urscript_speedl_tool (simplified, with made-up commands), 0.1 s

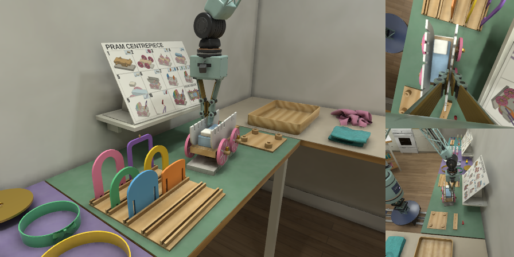R 60 309 963, 0 100 0, -89 0 46, 5. Base. Camera 462, 0 34 94, 100 0 0

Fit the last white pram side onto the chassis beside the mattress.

speedl(in_tool([0.000, 0.000, 0.000, 0.00, 0.00, 0.00]), a=5)
rq_move(228)
set_base([0.000, 0.000, 0.00])
